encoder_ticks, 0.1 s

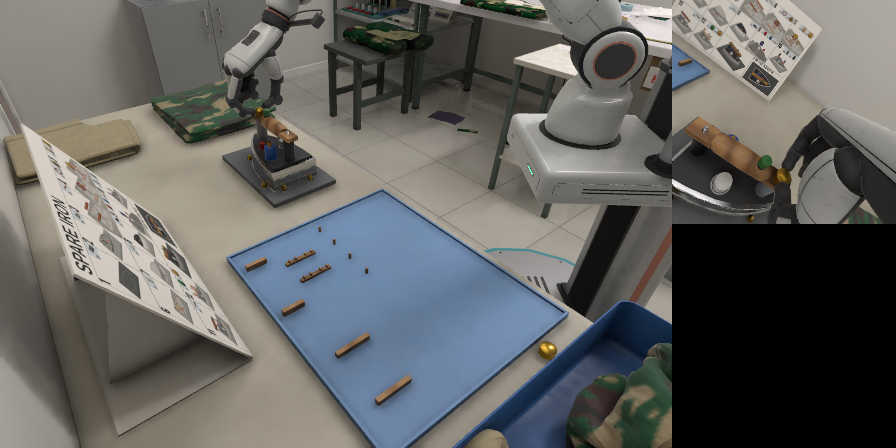R joints 8 42 71 23 56 -85, 801 7 129, 0 0 -100, 76 65 0, 8, tips 23 46 154, 25 86 157, 9 63 98, -14 59 88, -31 58 79. Torso joints 466. Base. Camera 537 955 551, 7 -79 -61, -100 -8 -2
2144,2524,2855,2311,2681,1085,8,23,46,154,25,86,157,9,63,98,-14,59,88,-31,58,79,466,0,0,2048

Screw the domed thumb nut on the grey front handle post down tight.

2143,2522,2858,2313,2678,1085,14,24,41,154,25,90,157,9,63,99,-14,59,87,-30,58,80,466,0,0,2048
